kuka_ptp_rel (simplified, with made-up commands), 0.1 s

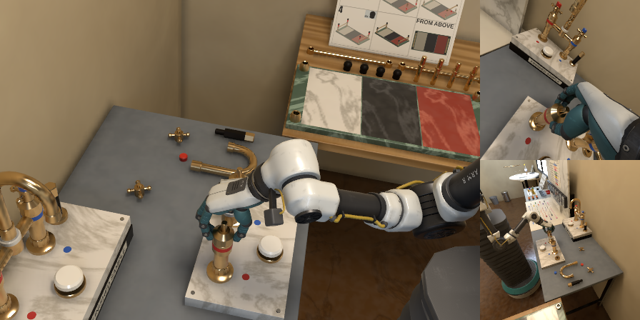R joints -5 22 122 7 -82 27, 408 -331 157, 1 1 -100, 96 -29 1, 34, tips 15 22 124, 25 71 125, 6 70 125, -11 43 56, -22 41 51. Torso joints 449. Base. Camera 513 281 938, -14 -71 -69, -99 12 8

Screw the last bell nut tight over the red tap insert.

PTP_REL {A1 2.08, A2 -4.01, A3 -2.09, A4 -7.32, A5 -2.84, A6 4.69}
GRIP(19.1)
